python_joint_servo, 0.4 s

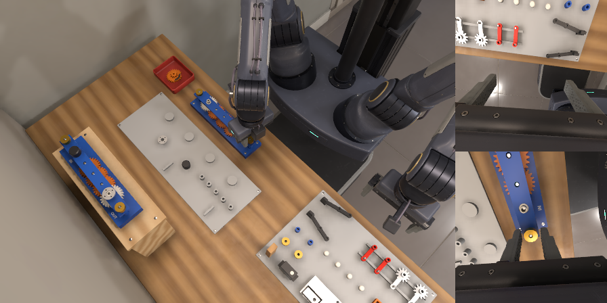R joints -42 28 -9 100 -14 65 142, 393 -22 70, 0 0 -100, -98 20 0, 30. L joints 11 -4 1 98 -20 83 -8, 342 355 170, 0 0 -100, 0 -100 0, 110. Torso joints 380. Base. Camera 723 279 990, -26 -32 -91, -71 70 -4
right.servo_j([-0.726, 0.486, -0.159, 1.742, -0.238, 1.127, 2.479])
right.gripper.move(0.030)
left.servo_j([0.190, -0.078, 0.023, 1.711, -0.345, 1.456, -0.137])
left.gripper.move(0.110)
torso.move(0.380)
base.move(0.000, 0.000, 0.000)

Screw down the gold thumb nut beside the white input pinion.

right.servo_j([-0.633, 0.484, -0.035, 1.739, -0.299, 1.143, 1.922])
